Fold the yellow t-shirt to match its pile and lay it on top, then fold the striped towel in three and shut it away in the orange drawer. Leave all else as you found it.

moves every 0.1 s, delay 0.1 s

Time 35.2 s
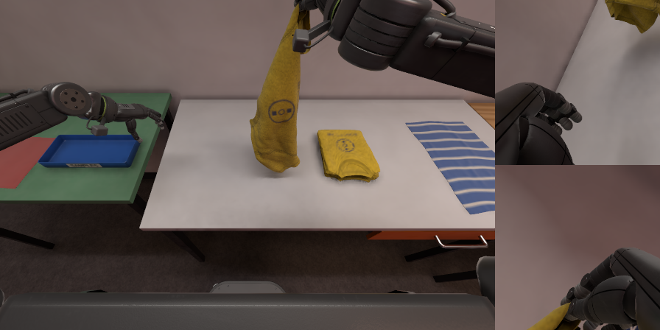C555 R527531363487560579490420559000t513539605i519545606m503543605r489539603l476539592e606537291 L423605354507599508431510428059t513496605i518425606m503424605r490424602l476422590e377553265 E500554

R516499500500515500500 L460488493502496498500
R514499499500515500500e493488504 L461488493502495498500
R513500499501514500500e490457493 L461489493502495498500
R513500499501514500500e484426481 L461488493503495498500
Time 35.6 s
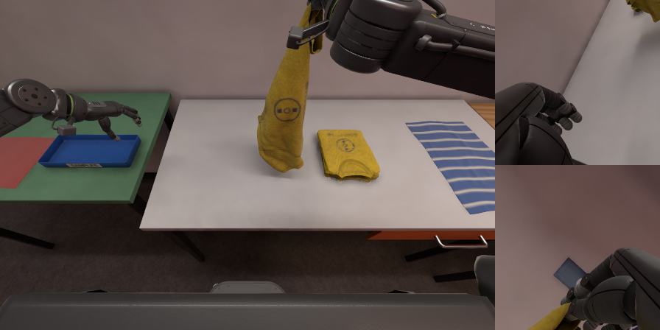C555 R533531364502560580501420560000t513539605i519546607m503543605r489539603l476539592e604532291 L409601352509599511436514425059t513496605i518425606m503424605r490424602l476422590e375553258 E500554

R517499500501515500500e474413473 L460488493503495498500
R520498500500516500500e465419471 L461487493503495498500
R520498500500516500500e459432474 L461488494502495498500
R519498500500515500500e458447479 L464489495502495498500
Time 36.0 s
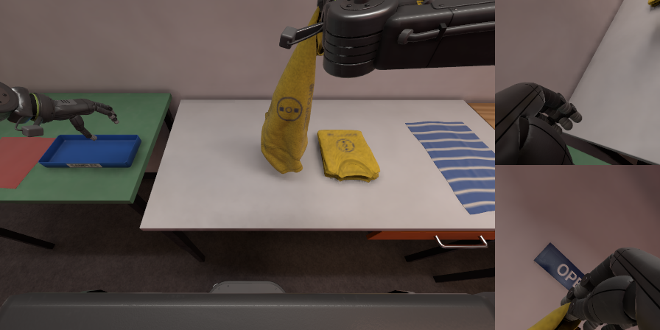C555 R538532365515558580511419557000t513539605i519546607m503543605r489538603l476539592e594504282 L395597350511598515441518422059t513496605i518425606m503424605r490424602l476422590e374552252 E500554

R514498500500511500500e469466487 L476493496
L489496497
hold
L501498499
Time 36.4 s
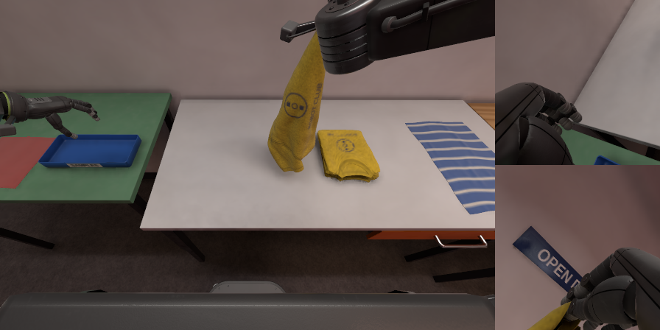C555 R543531365524558578517418555000t513539605i519546607m503543605r489538603l476539592e587496279 L387595349512598516444520420059t513496605i518425606m503424605r490424602l476422590e374552251 E500554

hold
hold
hold
L501499498
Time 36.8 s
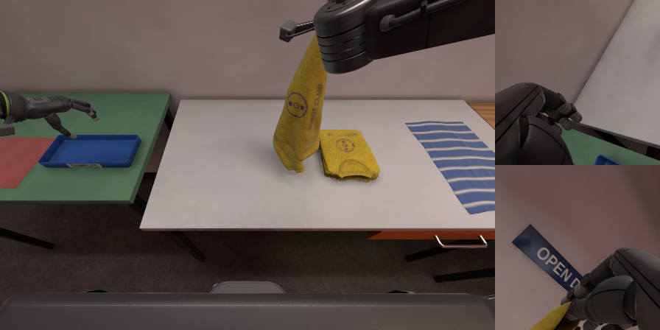C555 R542531365525558578518419556000t513539605i519546607m503543605r489538603l476539592e586496279 L387595349512598516444520420059t513496605i518425606m503424605r490424602l476422590e373552251 E500554

R500500499 L502498498
L502498498
hold
hold
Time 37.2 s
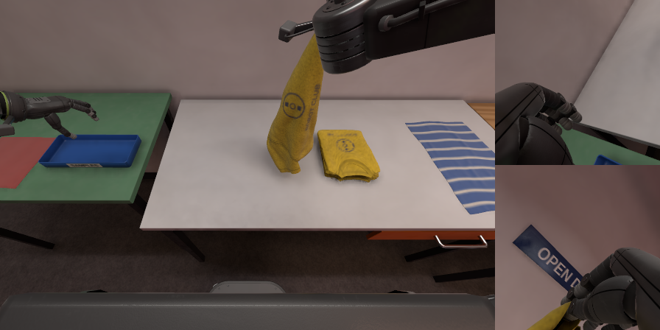C555 R542532365525558577517419556000t513539605i519546607m503543605r489538603l476539592e586496279 L387594349512598516444520420059t513496605i518425606m503424605r490424602l476422590e373552251 E500554

hold
hold
hold
hold
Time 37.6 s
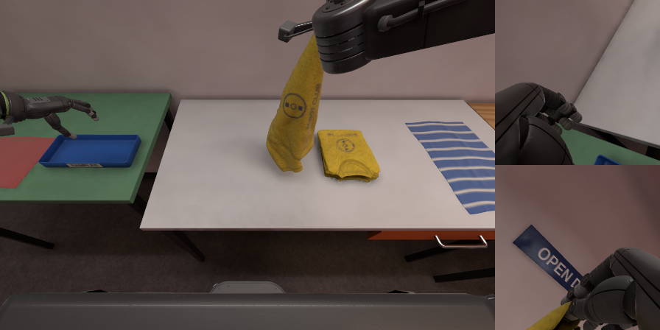C555 R542532365525558577517419556000t513539605i519546607m503543605r489538603l476539592e586496279 L387594349512598516444520420059t513496605i518425606m503424605r490424602l476422590e373552251 E500554

hold
hold
hold
hold
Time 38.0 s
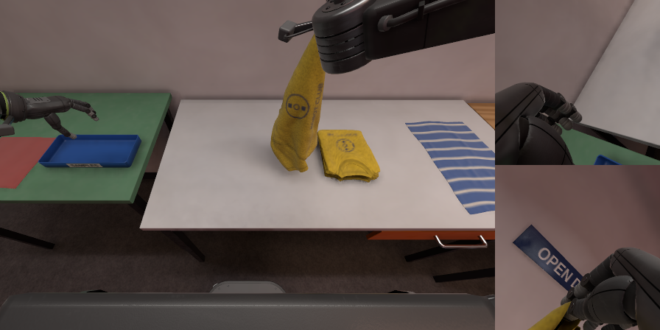C555 R542532365525558577517419556000t513539605i519546607m503543605r489538603l476539592e586496279 L387594349512598516444520420059t513496605i518425606m503424605r490424602l476422590e373552251 E500554

hold
hold
hold
hold
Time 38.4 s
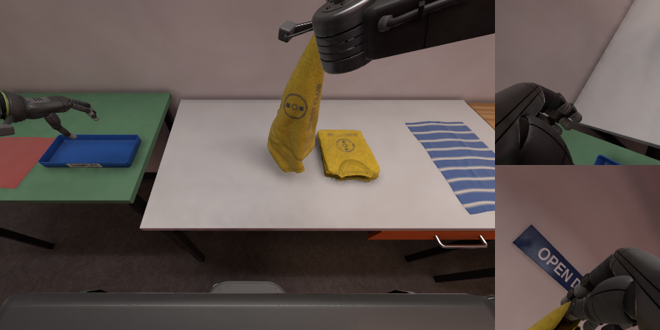C555 R542532365525558577517419556000t513539605i519546607m503543605r489538603l476539592e586496279 L387594349512598516444520420059t513496605i518425606m503424605r490424602l476422590e373552251 E500554

hold
hold
hold
hold
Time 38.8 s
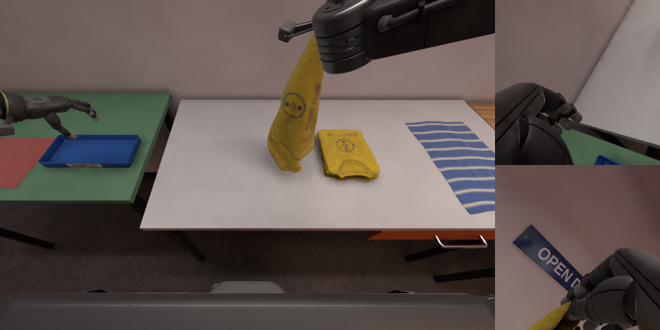C555 R542532365525558577517419556000t513539605i519546607m503543605r489538603l476539592e586496279 L387594349512598516444520420059t513496605i518425606m503424605r490424602l476422590e373552251 E500554

hold
hold
hold
hold
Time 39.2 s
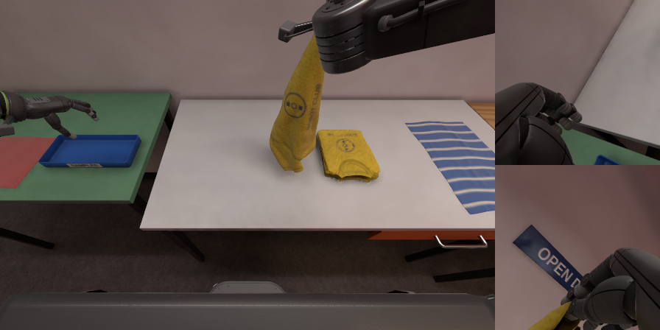C555 R542532365525558577517419556000t513539605i519546607m503543605r489538603l476539592e586496279 L387594349512598516444520420059t513496605i518425606m503424605r490424602l476422590e373552251 E500554

hold
hold
hold
hold
hold
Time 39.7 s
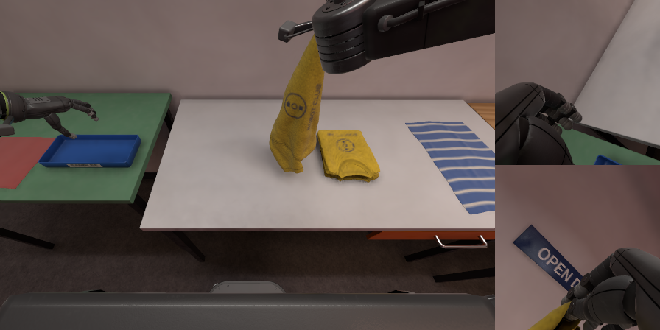C555 R542532365525558577517419556000t513539605i519546607m503543605r489538603l476539592e586496279 L387594349512598516444520420059t513496605i518425606m503424605r490424602l476422590e373552251 E500554

hold
hold
hold
hold
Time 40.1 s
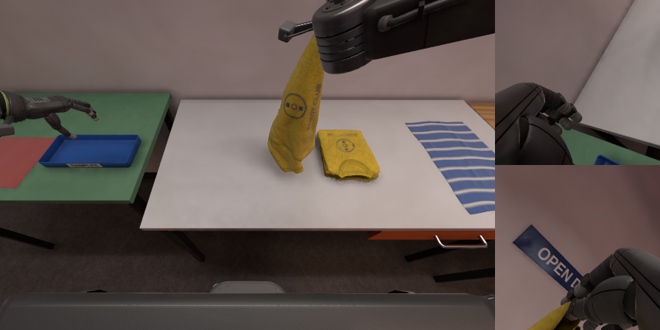C555 R542532365525558577517419556000t513539605i519546607m503543605r489538603l476539592e586496279 L387594349512598516444520420059t513496605i518425606m503424605r490424602l476422590e373552251 E500554

hold
hold
hold
hold
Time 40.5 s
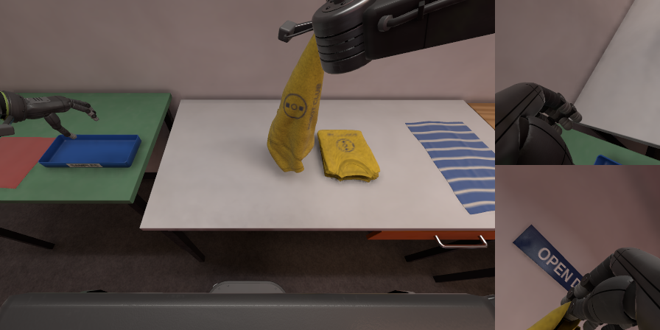C555 R542532365525558577517419556000t513539605i519546607m503543605r489538603l476539592e586496279 L387594349512598516444520420059t513496605i518425606m503424605r490424602l476422590e373552251 E500554

hold
hold
R503500513500502500500
R505500528500503500500
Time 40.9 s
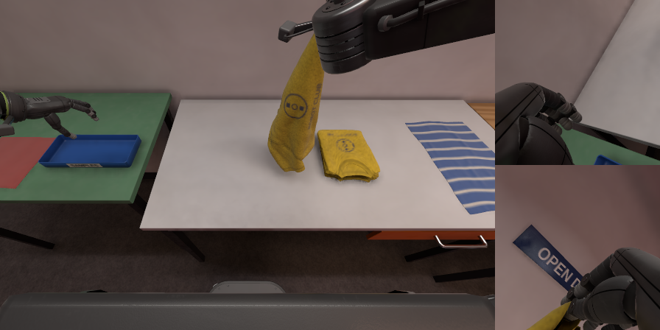C555 R542532365525558577518419556000t513539605i519546607m503543605r489538603l476539592e586496279 L387594349512598516444520420059t513496605i518425606m503424605r490424602l476422590e373552251 E500554

R505501536500504500500e485508520
R504501535500504500500e484508519
R503501529501504500500e484507517
R502501522501504500500e485507515
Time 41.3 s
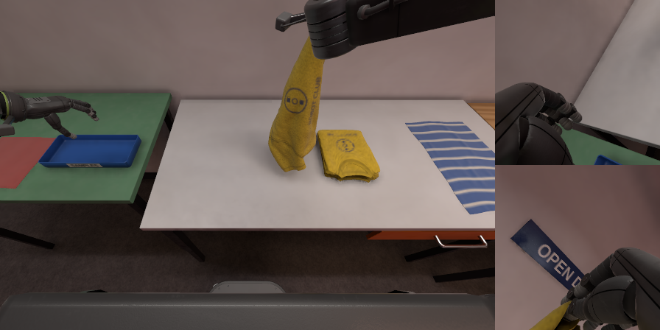C555 R543532377528559576520419555000t513539605i519546607m503543605r489538603l476539592e581499286 L387595349512598516444520420059t513496605i518425606m503424605r490424602l476422590e373552250 E500554

R502501515501504500500
R501502509500504500500
R499506503499502501500
R496512497499499501500
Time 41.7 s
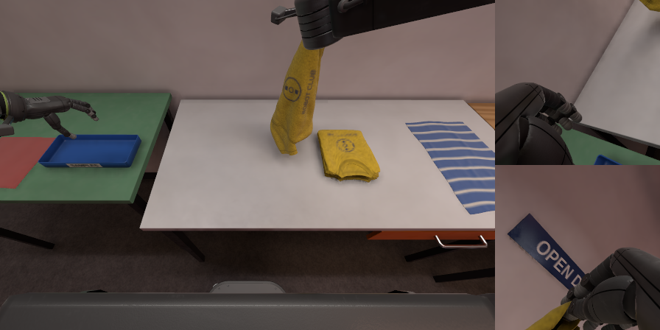C555 R544533383532559574523419554000t513539605i519546607m503543605r489538603l476539592e577500289 L387594348512598516444520420059t513496605i518425606m503424605r490424602l476422590e373552250 E500554

R491519491498498501500
R487525487498497501500
R484529485498497501500e492505508
R484530484498497501500e487502507
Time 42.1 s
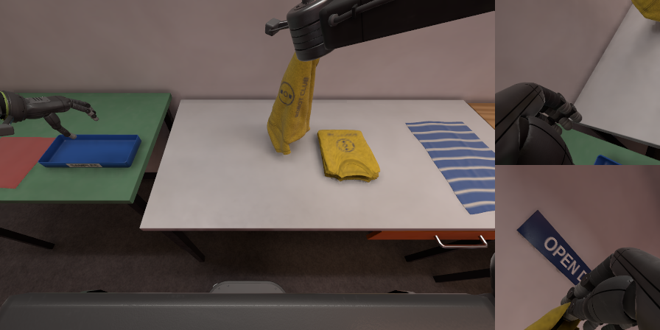C555 R540540380530561574522420556000t513539605i519546607m503543605r489538603l476539592e576502291 L387594348512598516444520420059t513496605i518425606m503424605r490424602l476422590e373552250 E500554

R484528485497497501500e485499505
R485525485497496501500e486499504
R484523485497495501500e487499503
R484523484497495501500e486499503
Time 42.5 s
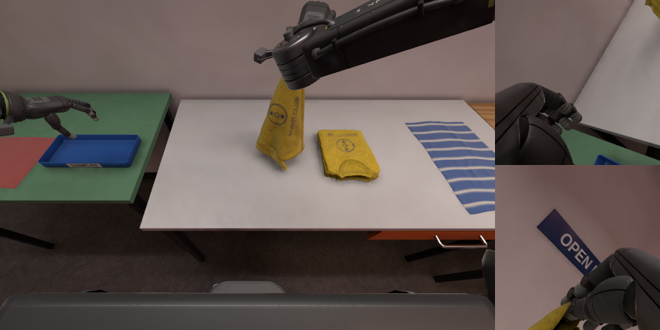C555 R534550375526563573521422559000t513539605i519546607m503543605r489538603l476539592e572502293 L387594348512598516444520420059t513496605i518425606m503424605r490424602l476422590e373552250 E500554

R484522484496495501500e485499503
R483522484496495501500e484499504
R483522484497495500500e482499504
R483522484497495500500e481500504
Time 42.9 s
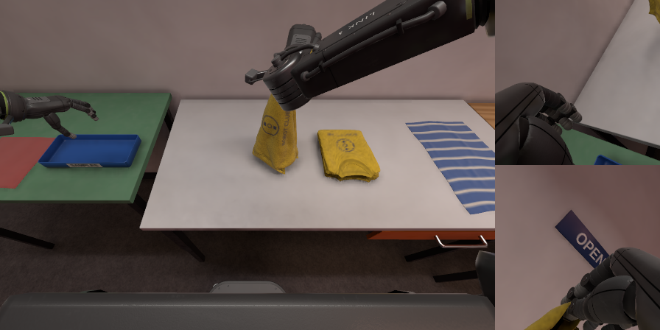C555 R527558370520566572517425564000t513539605i519546607m503543606r489538603l476539592e566501294 L387594348512598516444520420059t513496605i518425606m503424605r490424602l476422590e373552250 E500554

R482522484497495501500e480500504
R482522484497495501500e479501504
R481522483497495501500e478501504
R481522483497495501500e477502503
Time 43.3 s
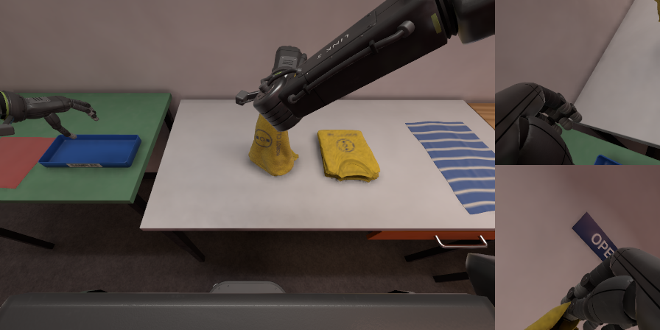C555 R520567365516568571514427567000t513539605i519546607m503543606r489538603l476539592e559502295 L387594348512598516444520420059t513496605i518425606m503424605r490424602l476422590e373552251 E500554

R481521483497495501500e477502502
R482521482497495500500e477503502
R481521482497494500500e476503502
R481522482497494501500e475504503
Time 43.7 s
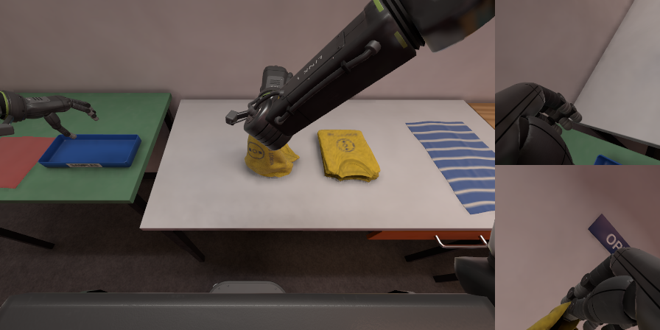C555 R513574359511571570510430570000t513539605i519546607m503543606r489538603l476539592e551502296 L387594348512598516444520420059t513496605i518425606m503424605r490424602l476422590e373552251 E500554

R480522483496495501500e474506503
R480522483496495501500e475507502
R480522483497495501500e475509502
R481522483497495501500e476510502
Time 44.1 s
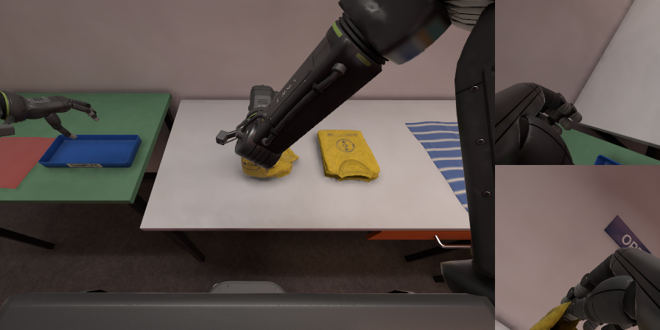C555 R506583353506574567506433574000t513539605i519546607m503543606r489538603l476539592e542505296 L387595348512598516444520420059t513496605i518425606m503424605r490424602l476422590e373552251 E500554

R481522484497495500500e476510502
R481522485497494500500e478512503
R481522485497493500500
R481522485496492500500
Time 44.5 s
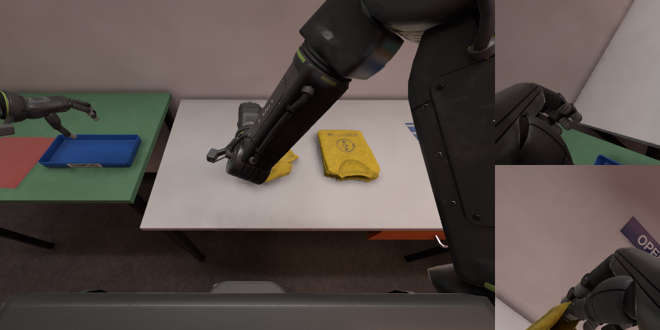C555 R498591348501576565501435576000t513539605i519546607m503543606r489538603l476539592e534509297 L387594349512598516444520420059t513496605i518425606m503424605r490424602l476422590e373552251 E500554

R481522486496492499500
R482522486496491499500
R482522485496491499500
R482523485496491499500e494520509
